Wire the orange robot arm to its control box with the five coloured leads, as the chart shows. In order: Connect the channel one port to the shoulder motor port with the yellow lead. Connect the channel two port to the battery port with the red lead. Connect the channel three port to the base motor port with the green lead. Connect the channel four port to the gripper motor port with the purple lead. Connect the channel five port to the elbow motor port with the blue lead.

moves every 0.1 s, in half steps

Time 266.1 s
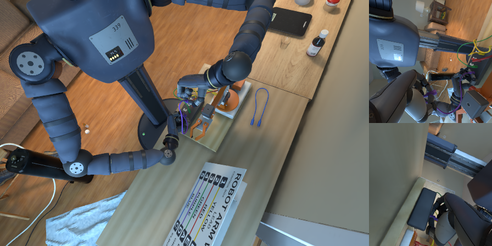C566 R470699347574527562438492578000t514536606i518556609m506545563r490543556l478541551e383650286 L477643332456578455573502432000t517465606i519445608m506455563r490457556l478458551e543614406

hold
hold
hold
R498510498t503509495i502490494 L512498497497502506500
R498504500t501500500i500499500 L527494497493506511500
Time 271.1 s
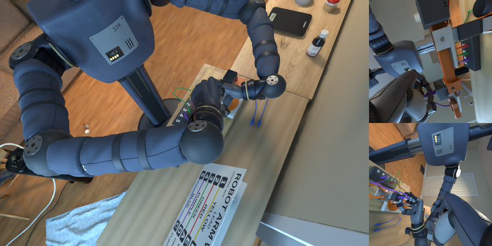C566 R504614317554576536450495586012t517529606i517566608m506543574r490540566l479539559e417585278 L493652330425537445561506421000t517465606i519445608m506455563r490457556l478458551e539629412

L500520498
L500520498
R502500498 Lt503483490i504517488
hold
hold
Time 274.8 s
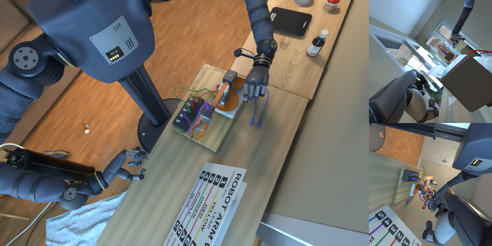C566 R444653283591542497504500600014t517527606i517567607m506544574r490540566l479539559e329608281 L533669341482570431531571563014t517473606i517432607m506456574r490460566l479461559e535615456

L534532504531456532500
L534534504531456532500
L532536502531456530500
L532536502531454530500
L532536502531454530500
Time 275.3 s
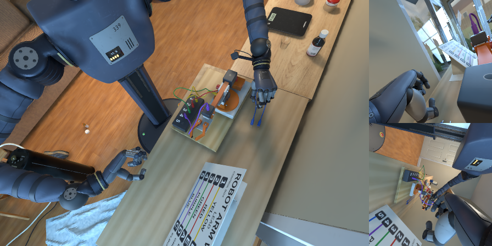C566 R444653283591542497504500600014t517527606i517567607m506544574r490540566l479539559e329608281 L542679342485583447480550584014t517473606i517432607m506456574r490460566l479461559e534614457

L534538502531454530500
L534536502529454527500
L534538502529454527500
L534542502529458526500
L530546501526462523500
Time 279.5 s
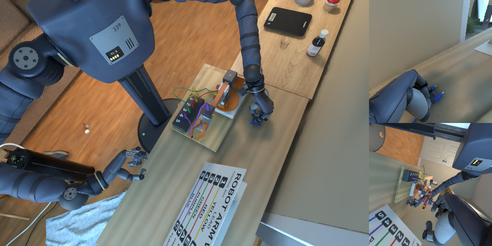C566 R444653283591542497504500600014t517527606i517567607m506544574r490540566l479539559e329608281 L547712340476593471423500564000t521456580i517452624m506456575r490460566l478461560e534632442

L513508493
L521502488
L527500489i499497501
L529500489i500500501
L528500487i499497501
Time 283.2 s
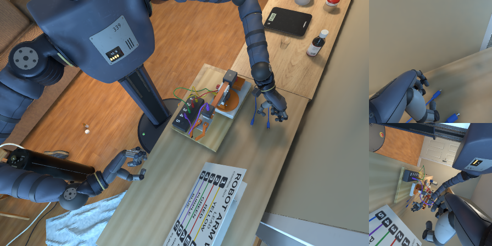C566 R444653283591542497504499600014t517527606i517567607m506544574r490540566l479539559e329608281 L560705339482593468412499547022t517478606i516426608m506456575r490460566l479461560e535631440

L501506508500484500500t500497500i500505500
L503506508500484500500i500504500
L501506510500486500500i500502500
L501504508500486500500t500498500
L501504508500486500500t500499499i500503499
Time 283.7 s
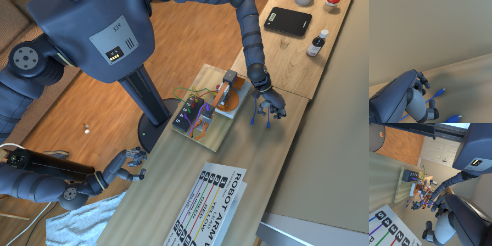C566 R444653283591542497504499600014t517527606i517567607m506544574r490540566l479539559e329608281 L560706341486593465406499535017t516476607i517432608m506456575r490460566l479461560e534633441

L501502506500490500500t501495498i501507497m500500497r500500498l500500498
L502502504500494500500t500499499i500502499m500500499r500499500l500500499
L502502502500496500500t501500501i500498501m500500501r500500501l501500500
Lt500501501r500500501l500500501
L500500500l500500501
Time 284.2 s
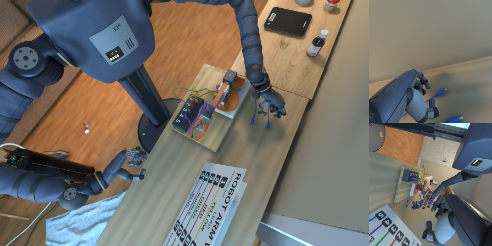C566 R444653283591542497504499600014t517527606i517567607m506544574r490540566l479539559e329608281 L561707342488593464404499530014t517474606i518433608m506456574r490460566l478461560e533634442

hold
L498500498
L497506494
L496514485500502500500
L495524477e499516476
L493528471500502498500
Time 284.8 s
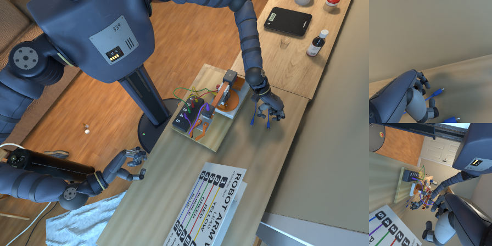C566 R444653284591542497504500600014t517527606i517567607m506544574r490540566l479539559e329608281 L560710339488593465405499531014t517474606i518432608m506456574r490460566l478461560e533637439

L493528477
L496524485
L497520494
L496516500
L494510503
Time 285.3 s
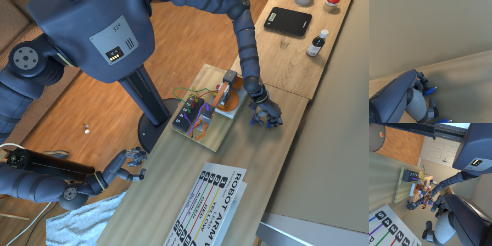C566 R444653283591542497504500600014t517527606i517567607m506544574r490540566l479539559e329608281 L558716335488593465405500531014t517474606i518432608m506456574r490460566l478461560e531642434

L492506503
L492506503
L494504501
hold
hold
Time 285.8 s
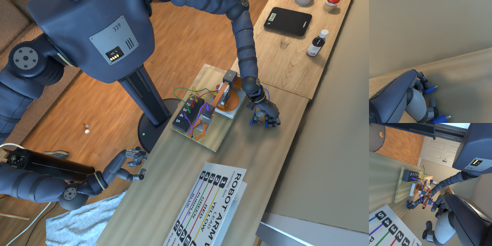C566 R444653283591542497504500600014t517527606i517567607m506544574r490540566l479539559e329608281 L557717335489593465405500531014t517474606i518432608m506456574r490460566l478461560e530642435

hold
hold
Lt500496500i500505500
hold
Li500505500
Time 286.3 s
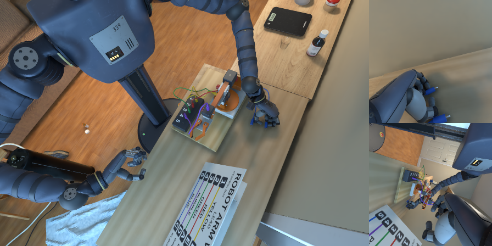C566 R444653283591542497504499600014t517527606i517567607m506544574r490540566l479539559e329608281 L557717335488593465405500531010t517471606i518436608m506456574r490460566l478461560e530642435

Lt501498500i501505500
Li501505500
Lt500498501i500505500
Lt499497500i500505500
Lt500496500i501505500
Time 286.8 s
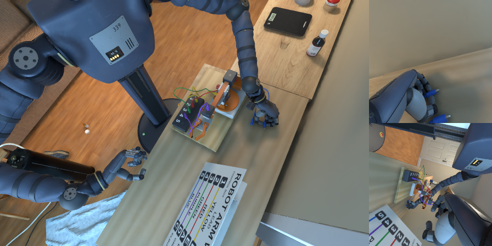C566 R444653283591542497504499600014t517527606i517567607m506544574r490540566l479539559e329608281 L557717335488593465405500531003t518468607i518442608m506457574r490460566l478461560e530642435

Lt500496500i501505500
Lt500499499i500502498
Lt500497498i500504497m500500498r500500498l501499498
Lt501494496i501507495m500500497r500500497
Lt501493496m500500497r500500497l501500497
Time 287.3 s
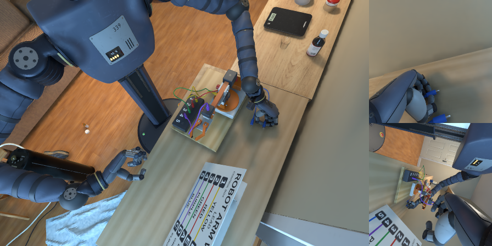C566 R444653283591542497504499600014t517527606i517567607m506544574r490540566l479539559e329608281 L557717335488593465405500531000t518466606i519445608m506456573r490460564l479460558e530642435

Lt500494497i501507497m500500497r500500497l501500497
Lt500497499i501504498m500500497r500500497
Li501504499m500500497r500500497l500500498
Lm500500497r500500497l500500498
L500496502t501495498i501506497m500500497r500499498
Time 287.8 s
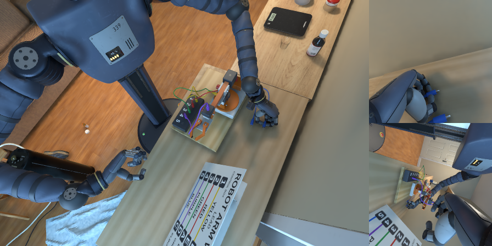C566 R444653283591542497504500600014t517527606i517567607m506544574r490540566l479539559e329608281 L557717335489593465405500531000t518466606i519444608m506456568r490460560l479460554e530642435

L500490502t501494497i501508496m500500497r500499498l500499498
L500482500t500493497m500500497r500499498
L500472498500502500500l500499498
R500500500498500500500 L500462498500504500500t501493497m500499498r499499498
L496452498502508498500
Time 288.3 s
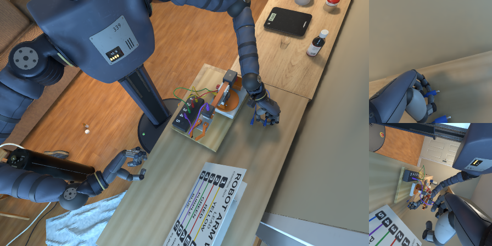C566 R444653283591542496504500600014t517527606i517567607m506544574r490540566l479539559e329608281 L557711335488593465405500532000t517465606i519445608m506456564r490459557l478459552e532639436

L492442497504512496500
L489432493506518497500r500498499l500499499
L485420490509524495500
L481410488511530493500
L476404485513534491500t501492496i502508495
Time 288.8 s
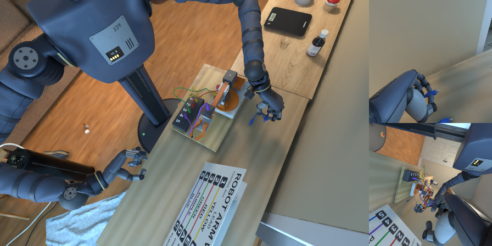C566 R444653283591542496504500600014t517527606i517567607m506544574r490540566l479539559e329608281 L553691334487596474413502550000t518466606i519445608m506455563r490457556l478458551e537629438

L474400483514540487500t501490495i502510494e523450493
L470398480514546485500t501489494i502511493
L466396480516552484500t502487493i502512492
L462396478516556482500t502486493i503514492
L460396477514558480500t502485492i503515491
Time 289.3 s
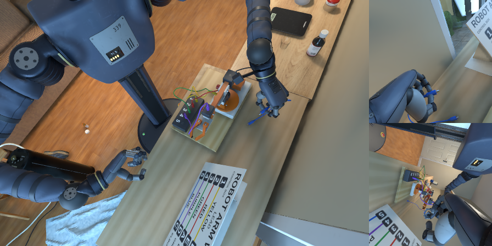C566 R444653283591542496504500600014t517527606i517567607m506544574r490540566l479539559e329608281 L545664329494600492444503583000t518465606i519445608m506455563r490457556l478458550e542618434

L458396479513558477500i503515490
L458396479509558477500t502486493i503513491
L460396479507558475500t501491496i502509494m500499499
L460396481505558474500t501493497i501508495e511458459
L460396483501558474500
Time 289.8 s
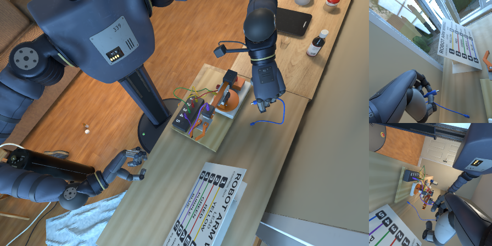C566 R444653283591542496504500600014t517527606i517567607m506544574r490540566l479539559e329608281 L535638325513599498491503600000t518465606i519445608m506455562r490457556l478458550e545608425

L460398483499558476500t501491496
L458398483495558475500t501492496i502508495
L460398483493556475500i502507495
L458406483491556477500t501491496i502509495m500501501
L454414481488558479500t502490495i502510493
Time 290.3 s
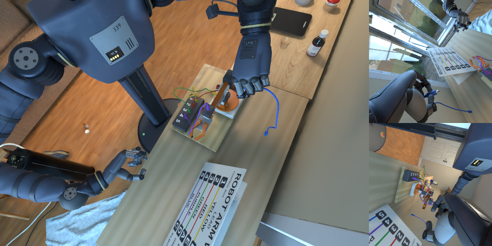C566 R444653283591542496504500600014t517527606i517567607m506544574r490540566l479539559e329608281 L523607319533592478550503587001t518465606i520445608m506455562r490457556l478458550e546599414

L450426480484558480500t502488494i502512492
L444436476482558482500t502486493i503513491
R500498502 L439448473480556484500t501485492i503514490
L433460470480556486500i504515490
L429472466479556490500t502485492e491504453
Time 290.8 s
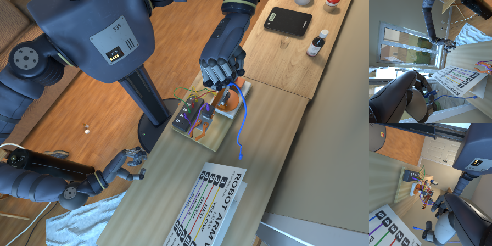C566 R444653284591542496504500600014t517527606i517567607m506544574r490540566l479539559e329608281 L507590311527580446588502548000t518465606i519445608m506455563r490457556l478458550e545597402

L426484463477556491500
L428494464477552493500
L432502464479548494500
L437506467480542496500
L443510471484536498500t501486493i503513491
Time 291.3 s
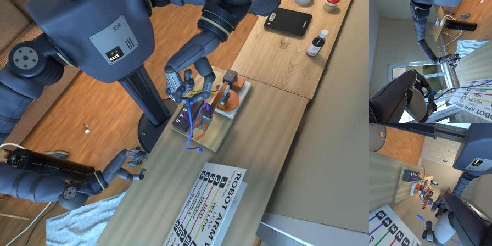C566 R444653284591542496504500600014t517527606i517567607m506544574r490540566l479539559e329608281 L488588301503567426600501505000t518465606i519445608m506455563r490457556l478458550e541603388

R500500500 L452508476486530498500t501491496i502509494m500499499
L462506480488524499500t501493497i502508495
L472504485492518501500
L479504490494514501500
L489502495496508500500m500500501
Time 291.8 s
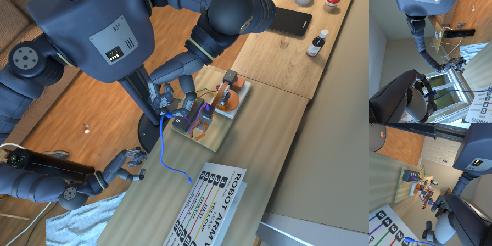C566 R444653283591542496504500600014t517527606i517567607m506544574r490540566l479539559e329608281 L476590295484558420598500480001t518465607i520445609m506454562r490457556l478458550e536608380

hold
hold
hold
L500500500
hold
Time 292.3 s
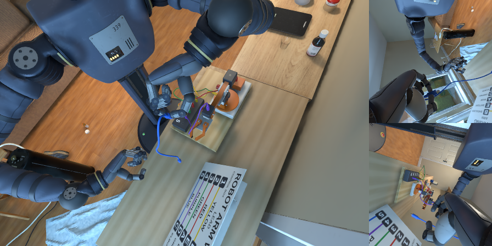C566 R444653284591542496504500600014t517527606i517567607m506544574r490540566l479539559e329608281 L475590295483558420598500479001t518465607i520445609m506454563r490457556l478458550e536608379

hold
hold
hold
hold
hold
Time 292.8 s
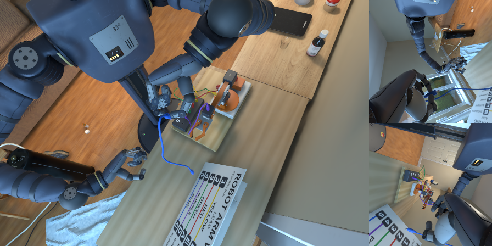C566 R444653283591542496504500600014t517527606i517567607m506544574r490540566l479539559e329608281 L475590295483558420598500479001t518465607i520445609m506454563r490457556l478458550e536608379

hold
hold
hold
hold
hold
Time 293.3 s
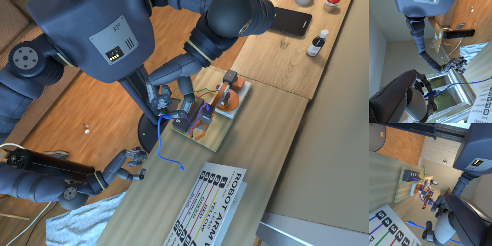C566 R444653283591542496504500600014t517527606i517567607m506544574r490540566l479539559e329608281 L475590295483558420598500479001t518465607i520445609m506454563r490457556l478458550e536608379

hold
hold
hold
hold
hold
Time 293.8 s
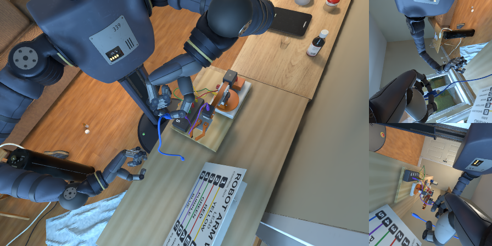C566 R444653283591542496504500600014t517527606i517567607m506544574r490540566l479539559e329608281 L475590295483558420598500479001t518465607i520445609m506454563r490457556l478458550e536608379

hold
hold
hold
hold
hold
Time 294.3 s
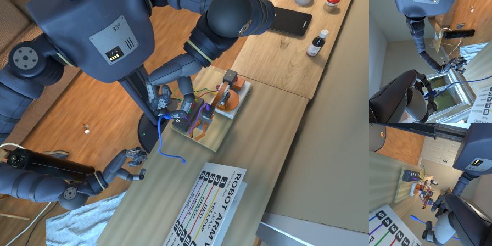C566 R444653283591542496504500600014t517527606i517567607m506544574r490540566l479539559e329608281 L475590295483558420598500479001t518465607i520445609m506454563r490457556l478458550e536608379

hold
hold
hold
hold
hold
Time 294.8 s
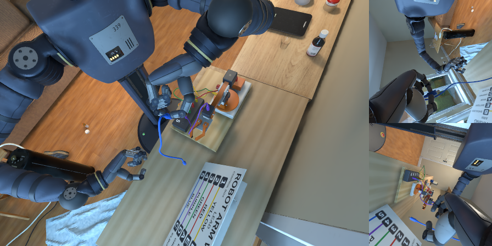C566 R444653283591542496504500600014t517527606i517567607m506544574r490540566l479539559e329608281 L475590295483558420598500479001t518465607i520445609m506454563r490457556l478458550e536608379

hold
hold
hold
hold
hold
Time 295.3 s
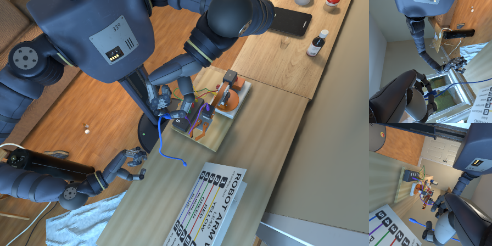C566 R444653283591542496504500600014t517527606i517567607m506544574r490540566l479539559e329608281 L475590295483558420598500479001t518465607i520445609m506454563r490457556l478458550e536608379

hold
hold
hold
hold
hold
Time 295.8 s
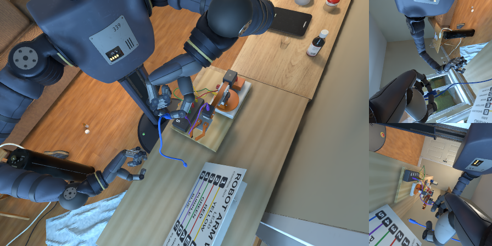C566 R444653283591542496504500600014t517527606i517567607m506544574r490540566l479539559e329608281 L475590295483558420598500479001t518465607i520445609m506454563r490457556l478458550e536608379

hold
hold
hold
R508504501
R520512502500500502500 Lt502493497
R536522504
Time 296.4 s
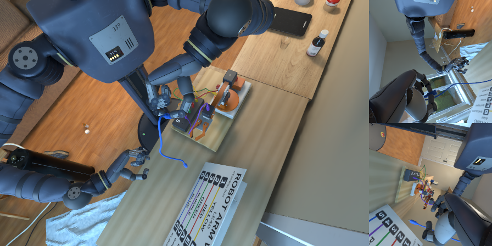C566 R447655284590543496504500600014t517527606i517567607m506544574r490540566l479539559e331609280 L475590295483558420598500479001t519466607i520445609m506454563r490457556l478458550e536608379

R548530503500500502500
R560538505500500504500
R568540506500500504500
R566536508500500504500
R560530505
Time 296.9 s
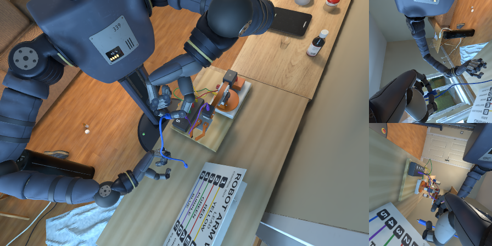C566 R463665285589546497503500600014t517527606i517567607m506544574r490540566l479539559e346616274 L475590295483558420598500479001t519466607i520445609m506454563r490457556l478458550e536608379

R550518502500502502500
R544510501e542504489
R536504500
R528502501
R520500500
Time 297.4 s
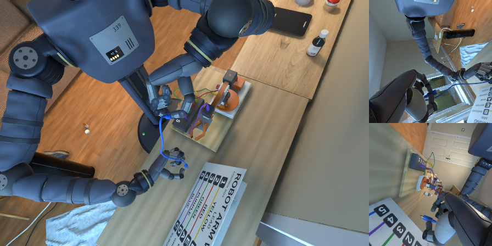C566 R474667285589546496504500600014t517527606i517567607m506544574r490540566l479539559e357618271 L475590295483558420598500479001t519466607i520445609m506454563r490457556l478458550e536608379

R512500499
R506500499
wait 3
R500500500
R502500498498500500500
R502500496
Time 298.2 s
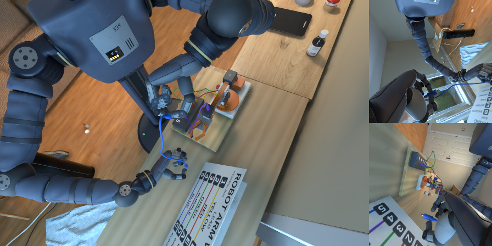C566 R475667285589546496504501600014t517527606i517567607m506544574r490540566l479539559e359619271 L475590295483558420598500479001t519466607i520445609m506454563r490457556l478458550e536608379

R502500496498500500500
R502500498
hold
hold
Rt500504500i500496500
Rt500505500
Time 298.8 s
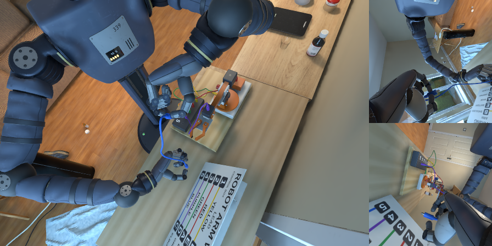C566 R476668284589546495504502600013t517527606i517566607m506544574r490540566l479539559e360619271 L475590295483558420598500479001t519466607i520445609m506454563r490457556l478458550e536608379

Ri500495500
Ri500495500
Rt500501500i500495500
Rt500502500i500495500
Rt500503500i500495500
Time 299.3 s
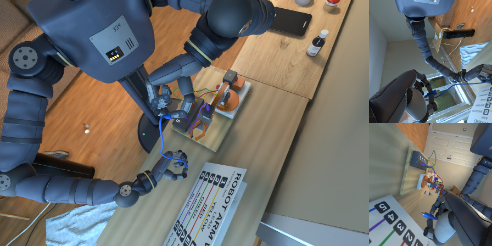C566 R476668284589546495504502600004t517532606i518559608m506544574r490540566l479539559e360619271 L475590295483558420598500479001t519466607i520445609m506454563r490457556l478458550e536608379

Rt500503500i500495500
Rt500499500i500499500
R500500500t501504497i501495496m500500499r500501499l500500499
Rt502511494i502490493m500500497r500500497l500500497
Rt502515492i503487492
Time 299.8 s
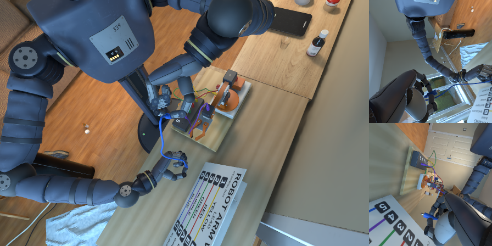C566 R476668284589546495504502600000t517535605i519556607m506544573r490540565l479539558e360619271 L475590295483558420598500479001t519466607i520445609m506454563r490457556l478458550e536608379

Rt502513493m500500497r500500497l501500497
Rt502514493i503486492m500500497r500500497
Rm500500497r500500497l501501498
Rm500500497r500500497l500500498
Rm500500497r500500497l500500498
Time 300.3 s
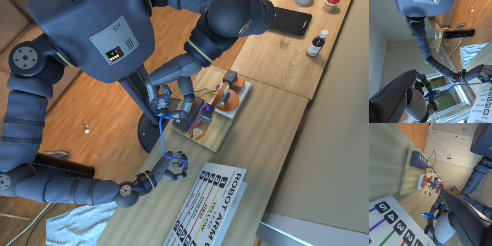C566 R476668284589546495504502600000t517535606i519555608m506544568r490540561l479540555e360619271 L475590295483558420598500479001t519466607i520445609m506454563r490457556l478458550e536608379

B500500499
Rm500500497r500501498l500501498 B500500490
B500500473
R496500498 L496500500 B500500455
Rm500501498r500501499l500501499 L492500497 B500500444
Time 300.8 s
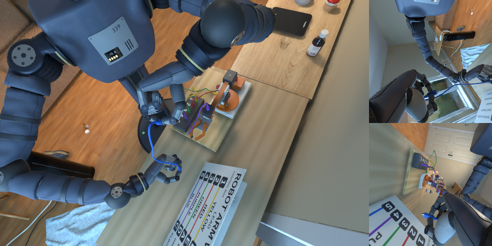C566 R470668281588546491509502600000t517535606i519555608m507544564r490540558l479541552e351619275 L470590292479557421597500474001t519466607i520445609m506454563r490457556l478458550e534608370

B500500441
R496500500 L496498500 B500500445
Rr499501499 L502498502 B500500455
B500500472
R506498503 L506500503
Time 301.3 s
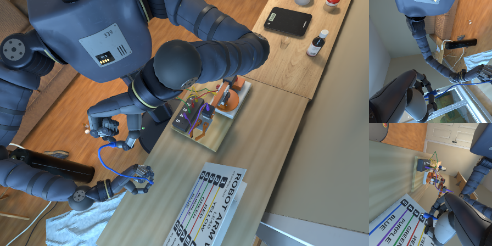C566 R444668270585546473529502596000t517535606i519555608m507545562r490542556l478542551e329619287 L446590281464558427589499455001t519466607i520445608m506454563r490457556l478458550e527608347

R508500503
L506500503
hold
hold
hold
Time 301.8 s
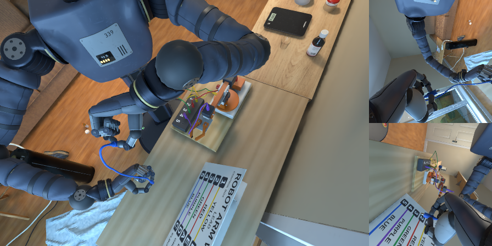C566 R445668271585546473529502596000t517535606i519555608m507545562r490542556l478542551e329619287 L447590281464558427589500455001t519466607i520445608m506454563r490457556l478458550e527608348

hold
hold
R505502513500496500500 L505510509500504498500
R509506529500490502500 L510524519503508494500
R514512550502484502500 L516546532503512490500
